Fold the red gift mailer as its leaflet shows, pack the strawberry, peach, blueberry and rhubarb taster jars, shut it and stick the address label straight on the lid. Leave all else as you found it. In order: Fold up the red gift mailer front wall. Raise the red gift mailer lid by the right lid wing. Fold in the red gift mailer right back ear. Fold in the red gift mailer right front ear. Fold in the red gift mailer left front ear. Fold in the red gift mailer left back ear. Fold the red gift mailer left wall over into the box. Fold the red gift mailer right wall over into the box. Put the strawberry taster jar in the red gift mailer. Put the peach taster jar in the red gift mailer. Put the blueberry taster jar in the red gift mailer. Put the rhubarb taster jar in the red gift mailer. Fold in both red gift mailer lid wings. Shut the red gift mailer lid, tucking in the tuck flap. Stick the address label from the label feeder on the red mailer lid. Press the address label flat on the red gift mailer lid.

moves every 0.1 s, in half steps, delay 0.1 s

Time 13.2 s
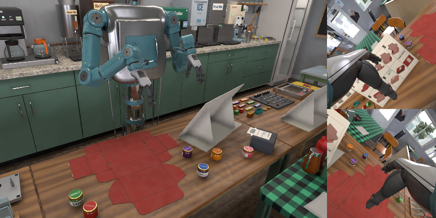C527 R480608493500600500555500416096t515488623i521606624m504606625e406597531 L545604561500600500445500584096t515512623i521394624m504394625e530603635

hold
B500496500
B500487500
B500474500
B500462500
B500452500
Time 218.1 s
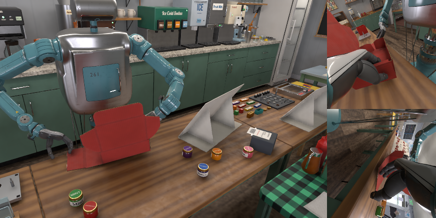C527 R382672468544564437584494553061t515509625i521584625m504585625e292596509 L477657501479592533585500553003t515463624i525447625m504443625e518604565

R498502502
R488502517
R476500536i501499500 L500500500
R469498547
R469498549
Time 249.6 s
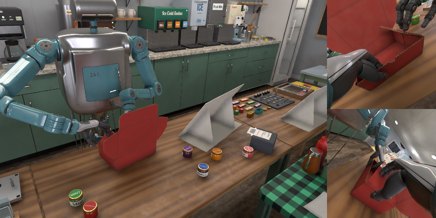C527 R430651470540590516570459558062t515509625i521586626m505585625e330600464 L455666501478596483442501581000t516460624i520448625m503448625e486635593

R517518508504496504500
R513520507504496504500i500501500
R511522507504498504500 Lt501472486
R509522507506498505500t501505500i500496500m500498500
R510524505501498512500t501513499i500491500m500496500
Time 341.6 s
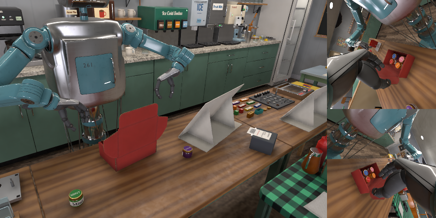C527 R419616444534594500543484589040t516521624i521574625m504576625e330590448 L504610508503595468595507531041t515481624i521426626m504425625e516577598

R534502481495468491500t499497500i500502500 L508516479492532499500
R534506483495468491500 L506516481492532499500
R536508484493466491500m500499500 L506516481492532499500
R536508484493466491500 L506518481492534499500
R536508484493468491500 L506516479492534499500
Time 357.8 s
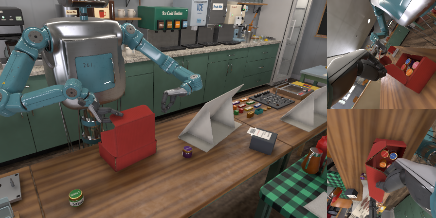C527 R455618466599512511487598517000t514539624i517552624m504551623e342600453 L504625498467582454579551535000t514453623i521448625m503452624e509592588

R502530502472500475500
R504530498472500475500
R504528498472502477500
R504528498472502477500
R504526498474500479500m501492496e486534553
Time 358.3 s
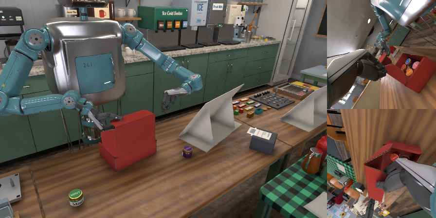C527 R455623466599492511509599491000t514539624i520552624m504551623e335605461 L504625498467582454579551535000t514453623i521448625m503452624e509592588

R506526497478500482500
R506524497482502484500e497530552
R505520494485502488500
R505518494489502493500e501516532
R504514496494502495500
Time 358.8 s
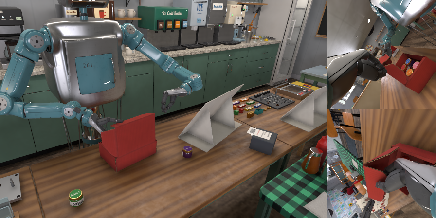C527 R456627466597478514525593472000t514539624i520551624m504552623e332612472 L504625498467582454579551535000t514453623i521448625m503452624e509592588

R502512498498502500500
hold
hold
hold
R500502500513500511500m501491495e504500496
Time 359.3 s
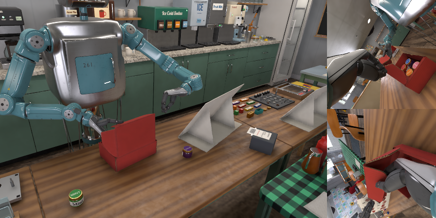C527 R456628465596476514527591469000t514539624i520551624m504552623e332613475 L504625498467582454579551535000t514453623i521448625m503452624e509592588

R498494502524500521500t503521491i500491495m501493496
R498486504529500527500t501507498i500497499m500497499
R500484502531500529500t500499500i500501500m499500500
R500482500533500530500t500499500i499501500m500501500
R502480500533500530500t500501500m500500499e535494470
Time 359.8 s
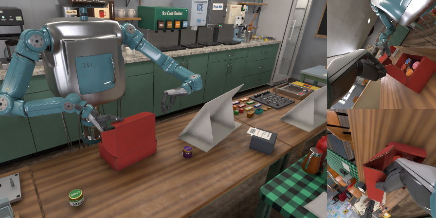C527 R455625466599491511510599489001t514537624i520552624m503552624e334612470 L504625498467582454579551535000t514453623i521448625m503452624e509592588

R504476498531500529500t500501499i500501500m500501500
R504476496531500527500t500499499i500503500m500503500
R499478494530500525500t501492500i500510501m500511501
R489480493524500523500t501485500i501515501m500514501
R467482491517500514500t501489500m500512501
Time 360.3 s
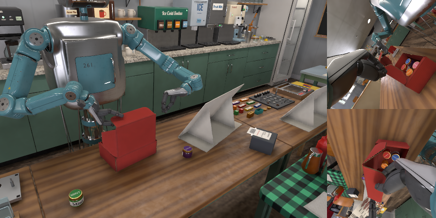C527 R455620465599512511486598516013t515532624i520559625m503560624e343609462 L504625498467582454578551535000t514453623i521448625m503452624e509592588

R447486490507500507500t500499500i501502500m501502501
R437488489t500501501i500501501m501501501
R437490489500496502500t500504500i500499500m500499500
R452496479494488503500
R465502468487478505500t501508498i500496499m500497499
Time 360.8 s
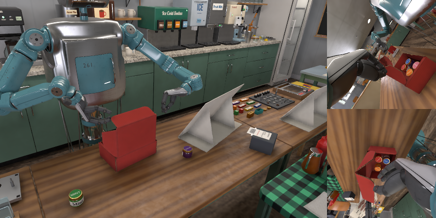C527 R441616463598517513480596521025t515527624i521566625m504566625e333603458 L504625498467582454578551535000t514453623i521448625m503452624e509592588

R474504461483472506500t500501500i500499500m500498500
R476508459483472508500t500502501i500497501m500496501 L500502498
R478508461483472508500t500501501i500497501m500496501 L499506494499498508500
R482510462483472506500t500503500i500495500m500495500 L499510488498496516500
R494512461481472506500t500505500i500494500m500494500 L499514486500494518500
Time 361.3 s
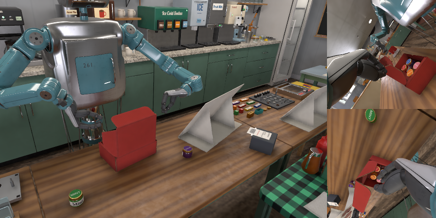C527 R434618454591526533472596501016t516531624i521562626m504562626e328594452 L504626497464581454576554536000t514453623i521448625m503452624e509593587

R506516462481472508500i500494500m500494500 L499514486500494518500
R514518463481474508500t500504500i500494500m500495500 L499514486500494520500
R516518463483474508500t500505500i500493500m500494500 L499514486500494520500
R522518466485478507500m500495500 L497514486498494518500
R531520469487482505500t499505500i500496499 L497516488498494518500
